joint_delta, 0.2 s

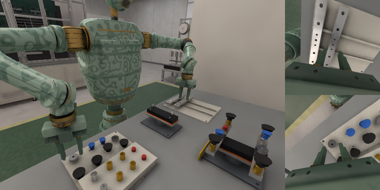R joints 102 81 -124 116 -123 76 -142, 353 -414 41, 1 0 -100, 38 93 0, 41. L joints 91 56 -107 117 102 -86 1, 401 253 58, 0 0 -100, 100 5 0, 37. Torso joints 365. Base. Camera 754 -508 393, -63 67 -38, 72 69 2

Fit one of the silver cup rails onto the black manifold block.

R500500500499500500499500 L489523501499488507453500 B500500500
